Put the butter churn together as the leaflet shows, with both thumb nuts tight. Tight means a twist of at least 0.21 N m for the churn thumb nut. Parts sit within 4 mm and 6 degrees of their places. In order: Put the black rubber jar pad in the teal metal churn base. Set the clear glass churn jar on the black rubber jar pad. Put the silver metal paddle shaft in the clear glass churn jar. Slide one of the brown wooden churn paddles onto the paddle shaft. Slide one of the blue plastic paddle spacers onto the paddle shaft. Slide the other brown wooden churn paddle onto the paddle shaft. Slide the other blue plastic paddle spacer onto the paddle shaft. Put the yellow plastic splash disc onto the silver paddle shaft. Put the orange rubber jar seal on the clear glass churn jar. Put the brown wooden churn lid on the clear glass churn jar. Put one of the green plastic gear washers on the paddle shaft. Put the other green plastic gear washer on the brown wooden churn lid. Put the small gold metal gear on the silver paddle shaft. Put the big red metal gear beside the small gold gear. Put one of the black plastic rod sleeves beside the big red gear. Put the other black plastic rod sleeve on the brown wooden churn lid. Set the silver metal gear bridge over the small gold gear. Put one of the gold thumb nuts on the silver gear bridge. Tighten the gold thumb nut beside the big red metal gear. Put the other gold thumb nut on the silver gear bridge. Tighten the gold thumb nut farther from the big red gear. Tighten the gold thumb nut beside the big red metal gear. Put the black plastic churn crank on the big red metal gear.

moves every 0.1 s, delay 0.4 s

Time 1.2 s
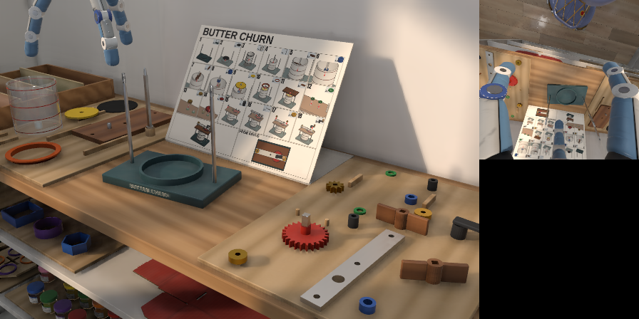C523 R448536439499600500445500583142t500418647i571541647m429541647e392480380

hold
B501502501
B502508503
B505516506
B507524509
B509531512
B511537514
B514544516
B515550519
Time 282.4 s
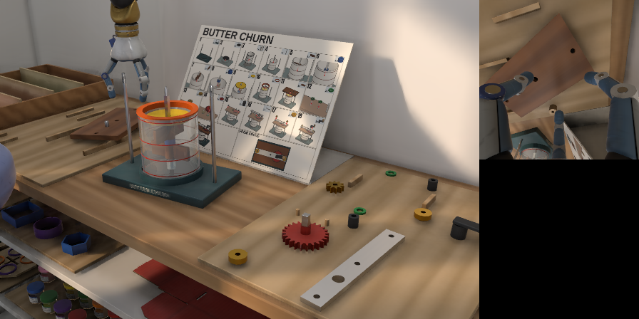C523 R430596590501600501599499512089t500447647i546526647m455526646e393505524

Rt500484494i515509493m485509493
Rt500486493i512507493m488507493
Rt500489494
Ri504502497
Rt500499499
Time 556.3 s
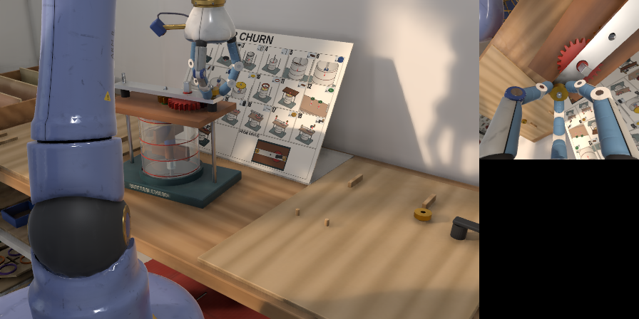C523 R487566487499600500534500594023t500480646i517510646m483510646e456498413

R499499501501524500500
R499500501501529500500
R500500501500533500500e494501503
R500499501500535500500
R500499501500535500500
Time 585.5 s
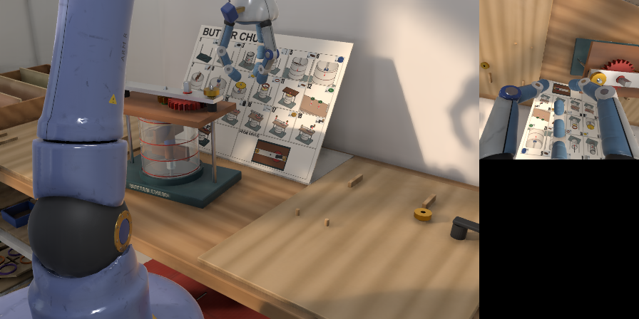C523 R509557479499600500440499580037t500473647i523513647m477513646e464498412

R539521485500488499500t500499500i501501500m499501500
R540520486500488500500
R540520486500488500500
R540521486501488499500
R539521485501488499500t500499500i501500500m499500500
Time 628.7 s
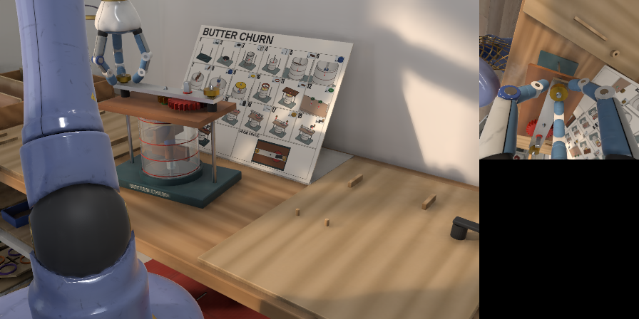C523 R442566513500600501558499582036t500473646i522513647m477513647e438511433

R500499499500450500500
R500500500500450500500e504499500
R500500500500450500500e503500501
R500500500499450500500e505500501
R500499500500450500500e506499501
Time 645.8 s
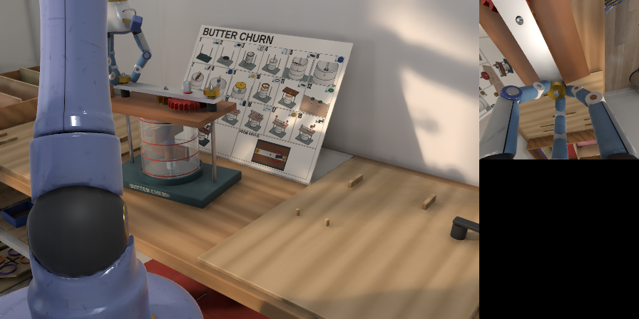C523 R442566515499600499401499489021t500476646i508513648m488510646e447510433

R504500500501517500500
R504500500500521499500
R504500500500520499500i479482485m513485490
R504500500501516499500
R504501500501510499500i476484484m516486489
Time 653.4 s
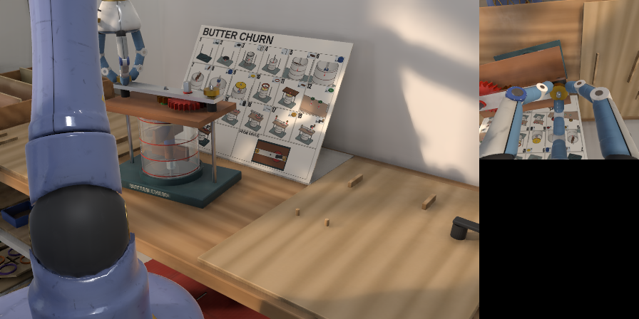C523 R443566513499600500472500596023t500481647i517510647m483510646e443510433

R500499499500504500500
R500500499500508500500
R500500500500512500500
R500499500500514500500t500514493i487489492m512489492
R500500500500513500500t500513494i489491493m510490494e494500499
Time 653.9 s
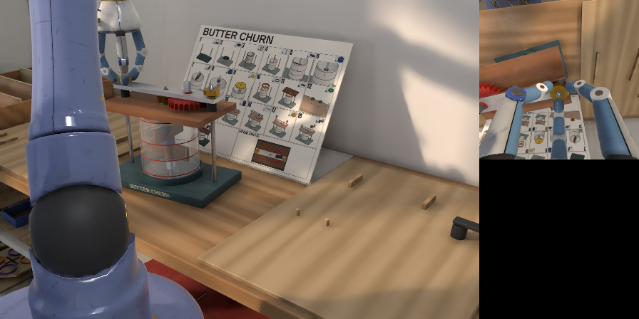C523 R443566513499600500474500597023t500480647i517510647m483509646e443510433

R500500499500510500500e495500499
Ri489491494
R500499499500502500500i488490494m511490494
Rt500515493i486489492m513488492
Rt500516493i484488491m515487491
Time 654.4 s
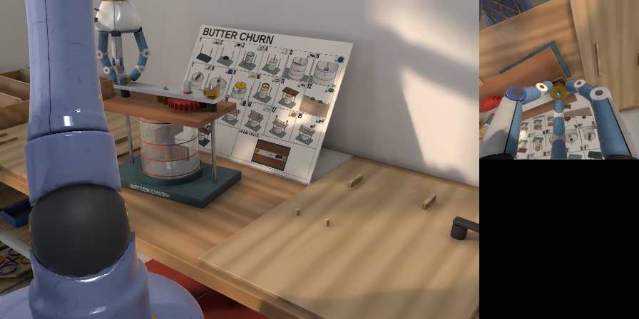C523 R442566513499600500496500600023t500480647i517509646m483509646e441510433

Rt500517492i483487490m516487490
R500500500500504500500
R500499500500508500500
R500499499500512500500t500515493i486489492m512488492
R500499499500514500500t500512494i489491494m510490494
R500499499500512500500
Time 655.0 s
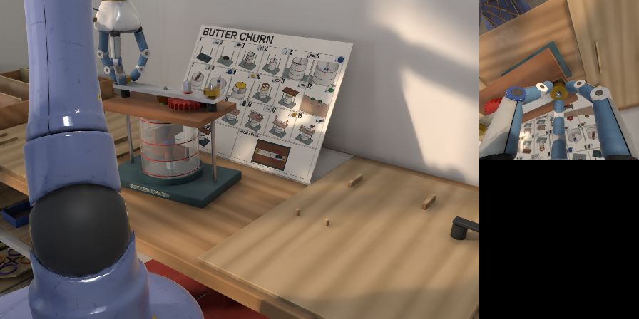C523 R442566513499600500500500600023t500481647i517510646m483509646e441510433

R500499499500510500500t500514494i487489493m512489493
R499499499500506500500t500516493i485488492m513488492
Rt500517492i483487490m515486490
hold
Ri484487490
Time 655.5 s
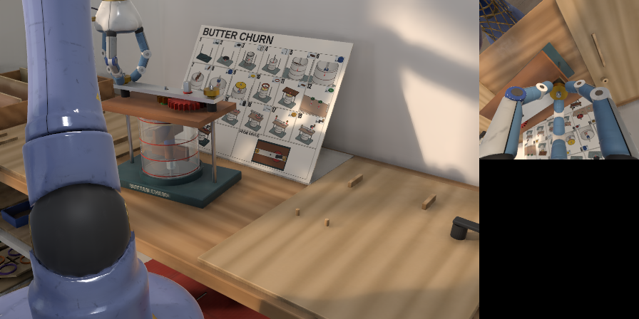C523 R442566513499600500520500598023t500480647i517510646m483509646e440511433

hold
R500500499500504500500
R500500499500508500500
R499499499500512500500
R499499499500514500500
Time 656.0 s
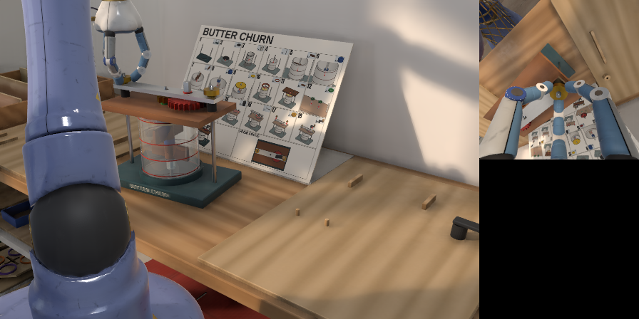C523 R442566513499600500525500597023t500480647i516509647m483509646e440511433

R499500499500513500500
R499500499500510500500
R499499499500505500500
R499499499500502500500
hold
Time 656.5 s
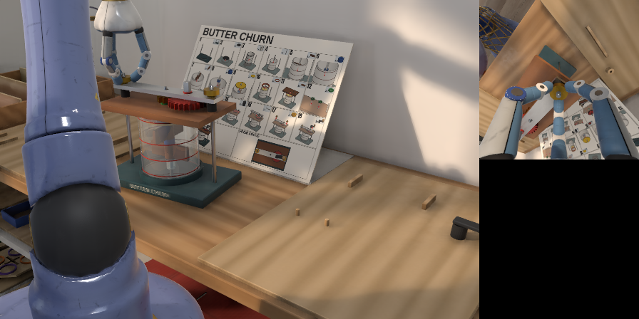C523 R442566513499600501538500592023t500480647i516509647m483509646e439511433

hold
R499500499500504500500
R499500499500508500500
R499499499500511500500
R499499500500514500500
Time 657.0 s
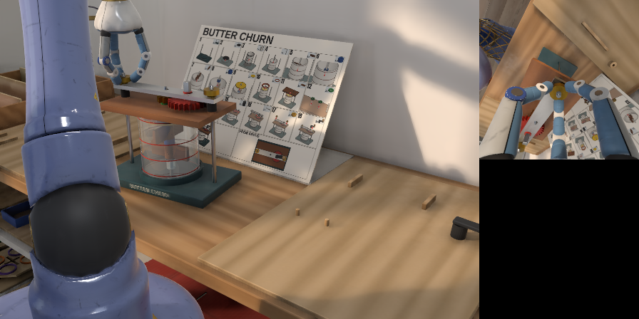C523 R442566513500600501550500587023t500480647i516509647m483509646e439511433

R499500500500513500500
R499499499500510500500
R499499499500506500500
hold
hold
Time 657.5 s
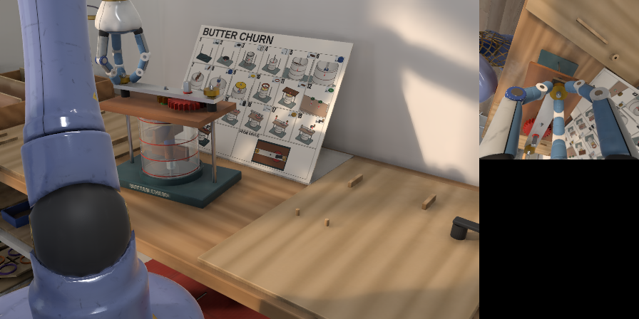C523 R442566513500600501563499578023t500480647i516509647m483509646e439511433

R499499500500504500500
R499499500500508500500
R499499499500511500500
R499499499500514500500
R499499499500513500500
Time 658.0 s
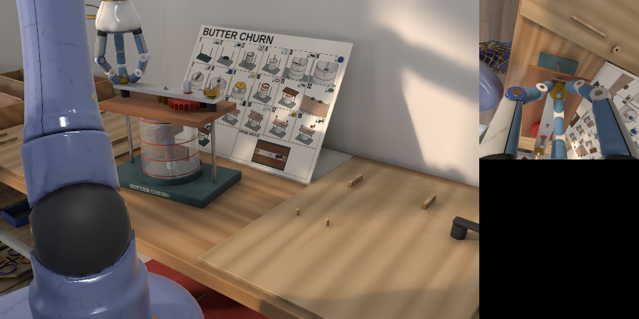C523 R442566513500600501570499571023t500480647i517509647m483509646e438511433

R499499499500510500500
R499499500500506500500
hold
hold
R499499499500505500500
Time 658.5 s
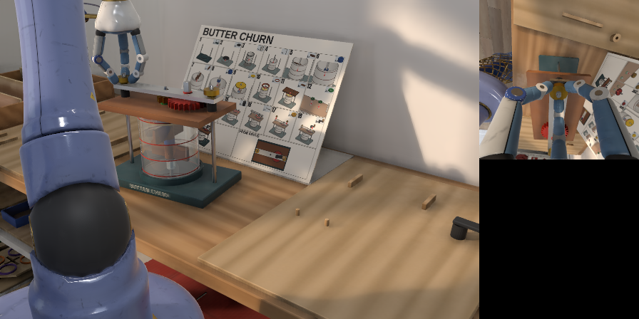C523 R441566513500600501583499555023t500480647i517509647m483509646e437511433

R499499499500510500500
R499499500500511500500
R499499500500510500500
R499499500500507500500
hold
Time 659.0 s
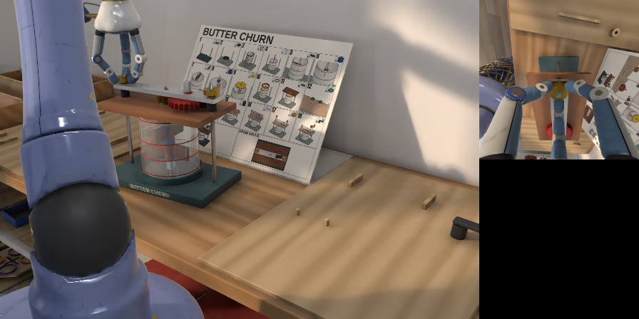C523 R441566514500600501588499548023t500480647i517509647m483510646e437511433

hold
R499500500500505501500
R499500499500510501500
R499499500500511500500m514485490e494501500
R499499500500510500500e494502500
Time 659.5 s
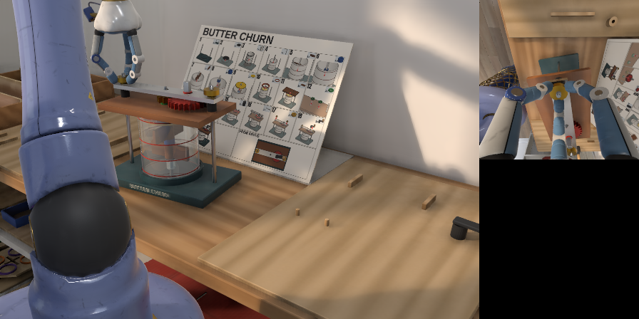C523 R441566514501600501594499535023t500480647i517509647m483510646e437512434

R499500500500507500500e498501500
hold
hold
R499499500500505500500
R499499500500510500500i484489490m513484490
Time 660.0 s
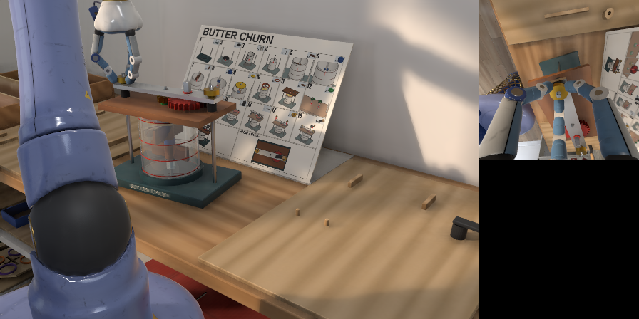C523 R441566514500600501598500521023t500480647i517509647m483510646e435512434

R499499500500511500500
R499499500500511500500
R499499500500507500500
hold
hold
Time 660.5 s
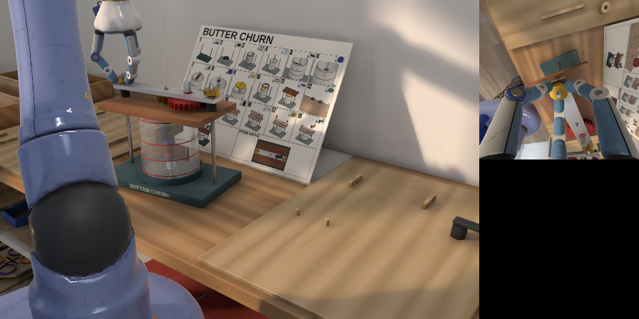C523 R441566514500600501599500513023t500480647i517508647m483510646e435512434

R499499500500505500500
R499499500500510500500i483490490m513483490
R499499500501512500500
R499499500501511500500
R499499500500507500500
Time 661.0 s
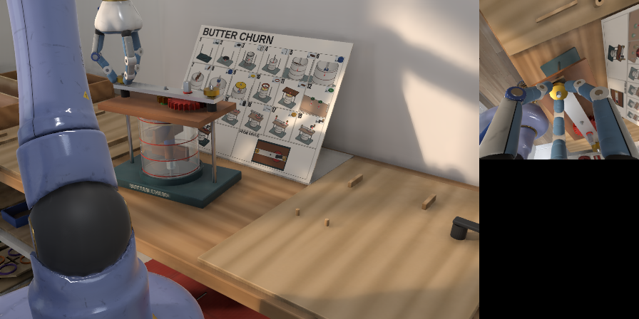C523 R441566514500600500600500501023t500480647i517508646m483509646e435512434

hold
hold
R499499501500504500500
R499499501500508500500
R500499500500512500500t500514493m513494493
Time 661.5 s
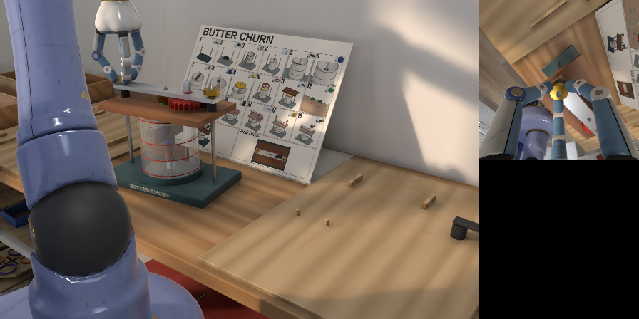C523 R441566514500600501599500484023t500480647i518509646m483509646e434512434

R500499500500515500500t500515493i480488489m516494492
R500499500500516500500i480488489
R501499501500516500500i480489489m515494492
R501499501500514500500
R501499501501511500500
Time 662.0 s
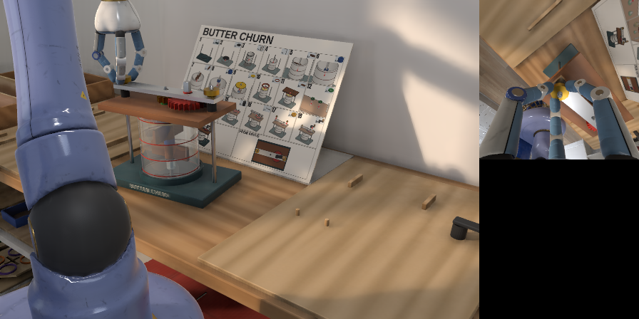C523 R441566514501600500596500473022t500482646i518509647m482502645e433513434

hold
R501499501500502500500i478491489m515493492
hold
hold
R502500501500505500500
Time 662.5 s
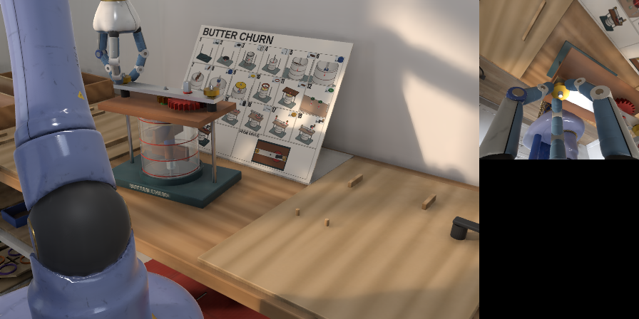C523 R440566514501600500587500451022t500482646i520508647m483505645e432513434

R502500501500509500500i477491488m516494492
R502499501500512500500
R502499501500515500500
R502500500500517500500i476492488
R502499500500516500500
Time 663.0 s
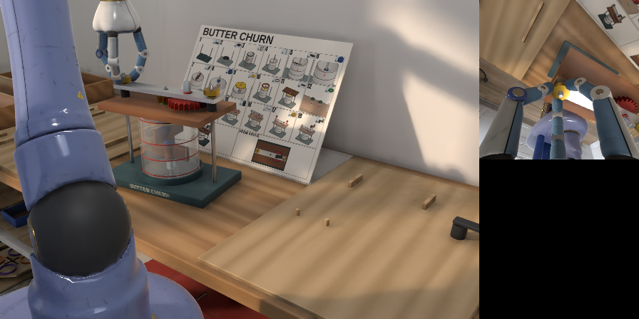C523 R440566514501600500584500446022t500483646i520508647m483506645e432513434

R503499500500514500500
R503500500500511500500t501514493i475494488m515493492
R503500500500506500500
hold
Rt501514493i474495487m515493492
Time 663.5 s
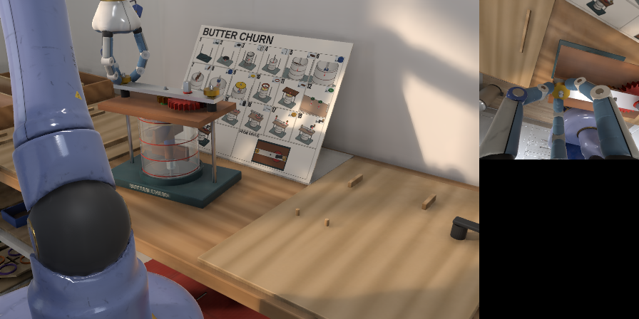C523 R440566515501600500567500426022t500483646i521507647m484508645e431513434

hold
R503499500500502499500
R503499500500505499500
R503499500500508500500t501513493i474496487m516494492
R503499500500512500500t501513493i473496487e496503501
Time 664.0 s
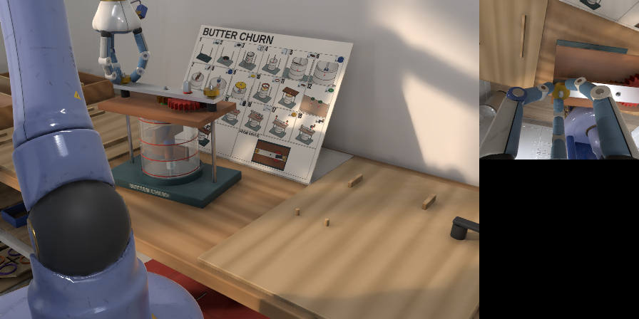C523 R440566515500600500560500420022t500483646i521507647m484508645e431514434

R503499499500516500500t501513494
R503499499500517500500t501513494
R503499499500517500500t501512494
R503499499500514500500t501512494
R503499499500511500500t501512494i472497487
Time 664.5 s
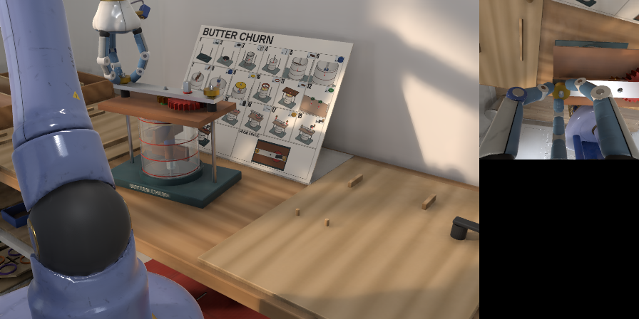C523 R440566515501600500551500414022t500483646i520508647m484508645e430514435

Rt501512494m515492492
Rt502512494
Rt502512494i472498487m516490491
Rt502512495
Rt501509496i480495490m513492493
